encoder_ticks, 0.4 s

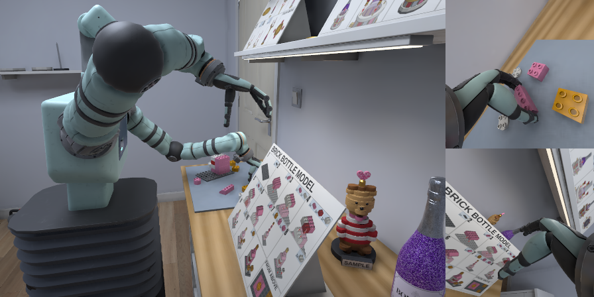R joints 121 87 -81 135 -148 123 -141, 413 -266 383, 16 -27 -95, 93 -27 23, 81, tips 13 -10 103, 18 89 104, 3 89 105. L joints 41 22 -22 84 48 -86 44, 593 150 25, 0 0 -100, -98 22 0, 64, tips 13 -1 105, 18 -78 105, 4 -77 105. Torso joints 273. Base. Camera 228 -883 504, 19 94 -29, 98 -20 -2
3428,3034,1127,3585,365,3451,447,81,13,-10,103,18,89,104,3,89,105,2518,2304,1794,3006,2595,1073,2550,64,13,-1,105,18,-78,105,4,-77,105,273,0,0,2048

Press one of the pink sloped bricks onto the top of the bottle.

3429,3034,1127,3585,365,3451,447,81,13,-10,103,18,89,104,3,89,105,2518,2304,1794,3006,2595,1073,2550,42,16,-46,95,17,-48,102,4,-58,102,273,0,0,2048
